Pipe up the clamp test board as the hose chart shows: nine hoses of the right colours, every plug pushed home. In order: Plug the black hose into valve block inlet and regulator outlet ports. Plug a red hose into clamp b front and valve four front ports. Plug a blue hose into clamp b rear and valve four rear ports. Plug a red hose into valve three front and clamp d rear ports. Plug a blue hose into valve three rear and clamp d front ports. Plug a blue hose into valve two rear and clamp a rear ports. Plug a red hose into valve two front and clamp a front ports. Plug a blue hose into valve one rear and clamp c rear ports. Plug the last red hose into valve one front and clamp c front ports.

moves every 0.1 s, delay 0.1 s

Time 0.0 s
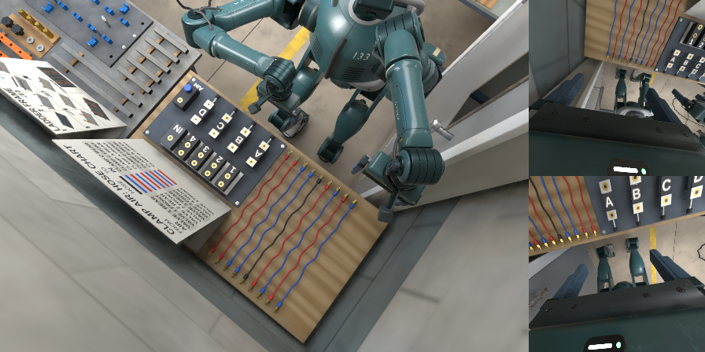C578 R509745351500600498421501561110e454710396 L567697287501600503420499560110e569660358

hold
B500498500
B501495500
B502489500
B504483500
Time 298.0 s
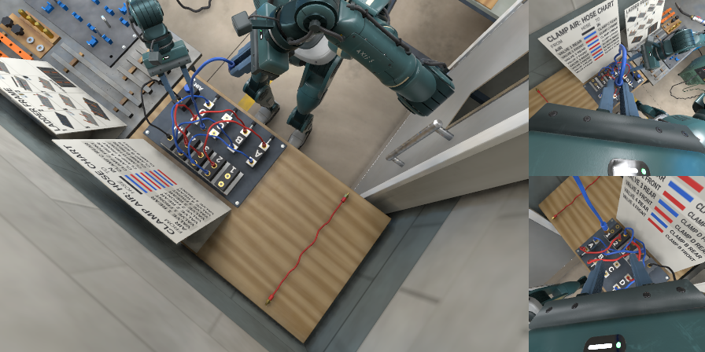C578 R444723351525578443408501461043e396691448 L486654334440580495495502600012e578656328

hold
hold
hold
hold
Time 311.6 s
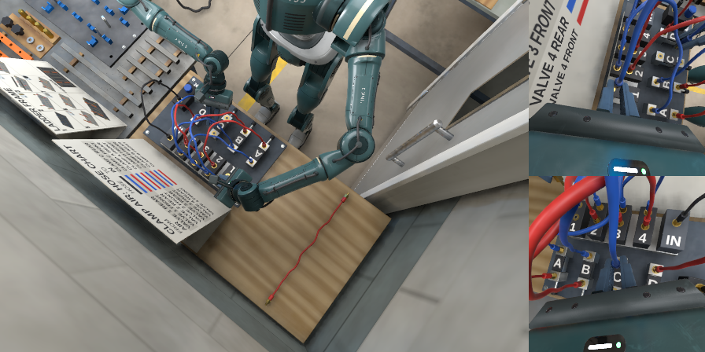C578 R454778348485578439403501524013e404715425 L464771300450580533557501582012e558713315

R498513494 L498518499
R500509497 L500512499
R500503499
R500501500 L500502500
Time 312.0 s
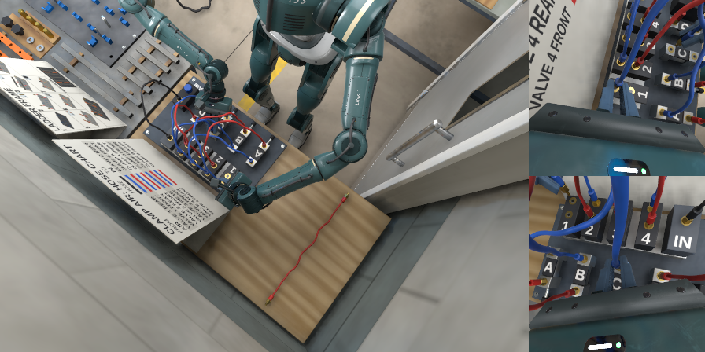C578 R454784345485578439403501524013e406717424 L463780300450580533557502582012e556717316

hold
hold
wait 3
L501500500
L502502499
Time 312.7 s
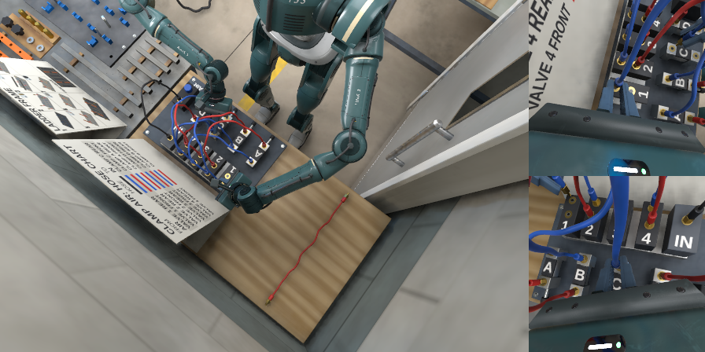C578 R454784345486578439403501524013e406717424 L463780300450580533557502582012e556717316

L502503499
L501504499
L500504500
L500504500
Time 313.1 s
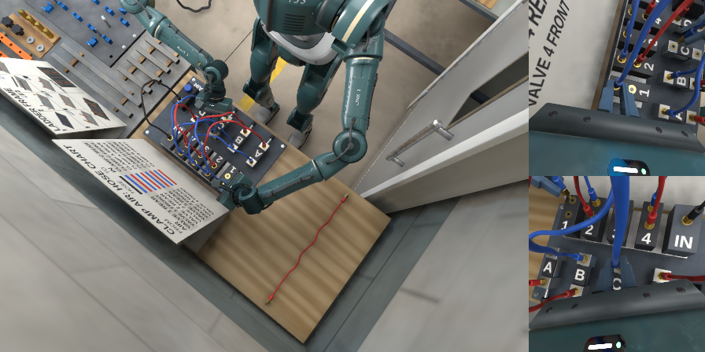C578 R454784345486578439403501524013e406717424 L464782299450580533557502582012e556718316

L500504500
L500505500
L500505500
L500505500
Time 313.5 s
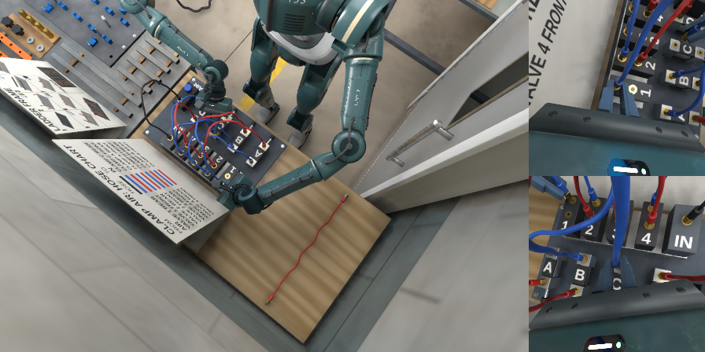C578 R454784345485578439403501524012e406717424 L463783299450580533557502582012e555719316

L500506500
L500507500
L500508500
L500509500
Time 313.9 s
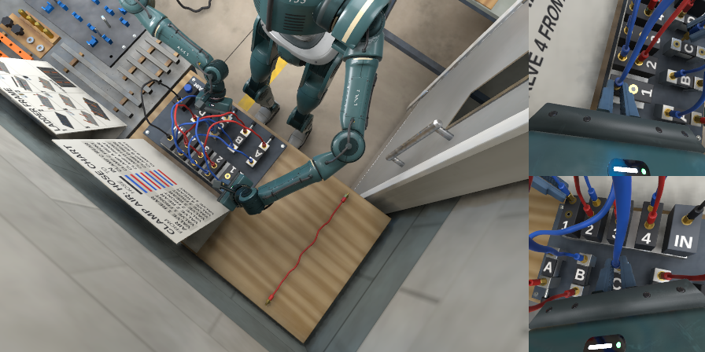C578 R454784345485578439403501524012e406717424 L464785299450580533557502582012e555720317

L500510500
L500511500
L500511500
hold
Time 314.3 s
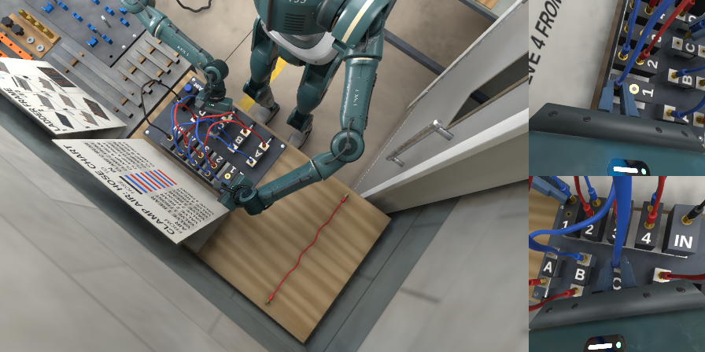C578 R454784345485578439403501524012e406717424 L464786299450580534557502582012e555721317

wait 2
L500506500
L500504500
L500502500
L500501500
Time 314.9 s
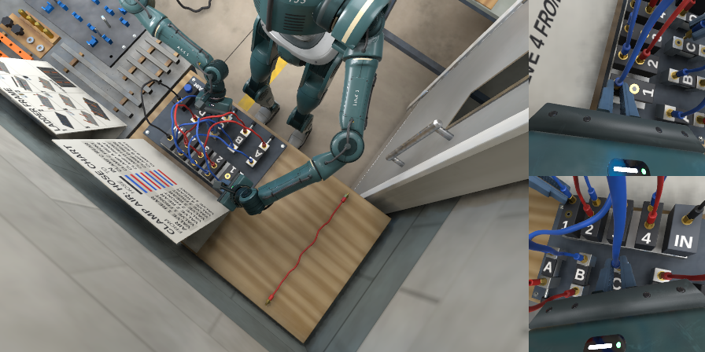C578 R454784345485578439403501524012e406717424 L464786299450580533557502582012e555721317

hold
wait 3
R500501500
R500502501
R500504501
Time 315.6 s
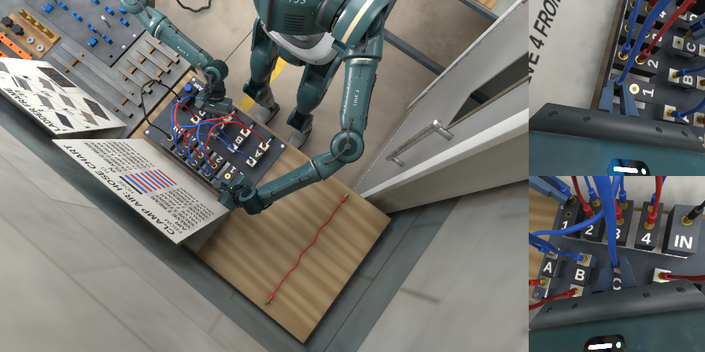C578 R454784345485578439403501524012e406717424 L463786299450580533557502582012e555721317

R499505501
R499506501
R500506500500501500500
R501505500
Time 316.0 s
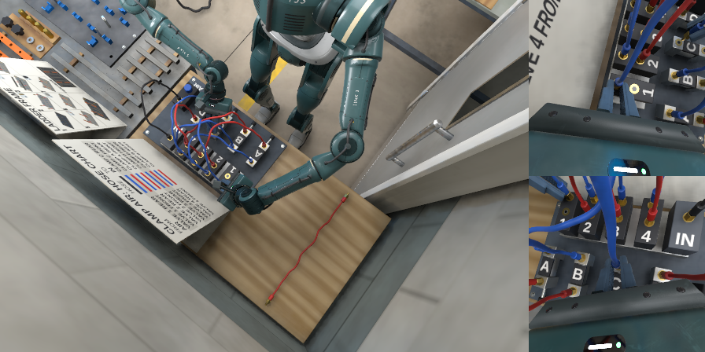C578 R453786345486578439403501524012e406719424 L463786299450580533557502582012e555721317

R501505500
R501506501
R501505500
R501506501
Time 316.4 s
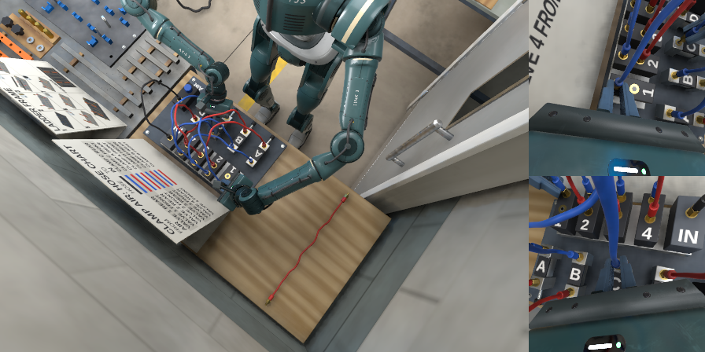C578 R454788345485578439403501525013e406720424 L463786299450580533557502582012e555721317

R500507501
R500508501e500500499
R500509501
R500510501
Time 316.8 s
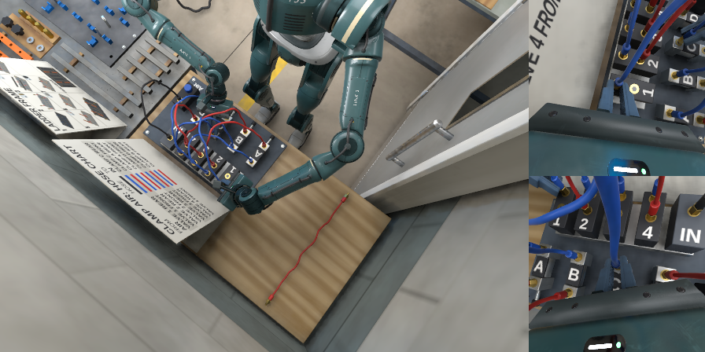C578 R454789345485577438403501525012e407721424 L464786299450580533557502582012e555721317

R500511501
R500510501
R500509501
hold
hold
